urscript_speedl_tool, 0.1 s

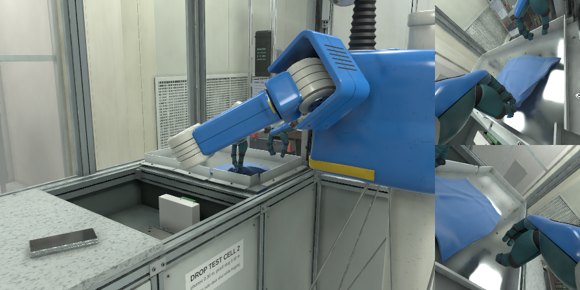R 240 360 1480, -4 100 4, -73 -5 68, 30, tips 15 24 125, 21 69 126, 4 69 126. L 77 362 1316, 0 100 0, 18 0 -98, 0, tips 13 -34 124, 21 -47 125, 3 -46 124. Base. Camera 418, 0 21 98, 100 1 0

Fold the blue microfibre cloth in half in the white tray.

speedl(in_tool([0.000, 0.000, 0.000, 0.00, 0.00, 0.00]), a=5) # right
rq_move(176) # right
set_thumb([0.000, 0.000, 0.000]) # right
set_index([0.000, 0.000, 0.000]) # right
set_middle([0.000, 0.000, 0.000]) # right
speedl(in_tool([-0.004, 0.012, 0.003, 0.00, 0.01, -0.27]), a=5) # left
rq_move(255) # left
set_thumb([0.000, 0.000, 0.000]) # left
set_index([0.000, 0.000, 0.000]) # left
set_middle([0.000, 0.000, 0.000]) # left
set_base([0.000, 0.000, 0.00])
